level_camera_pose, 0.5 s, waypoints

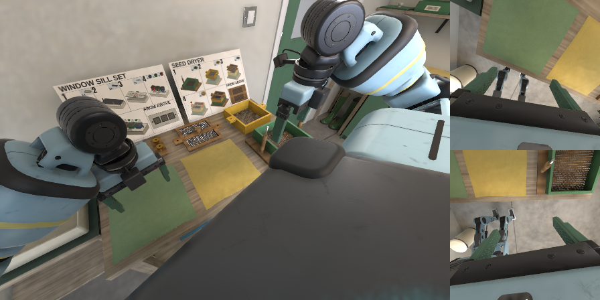R 168 264 324, 0 100 0, 73 0 68, 110. L -201 363 192, 0 100 0, 73 0 69, 110. Base. Head -43 48. Camera 551, 0 74 67, 100 0 0
R542566331500600500573500568110 L450591298500600500573500569110 B500500500 E500500

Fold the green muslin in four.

B599542395
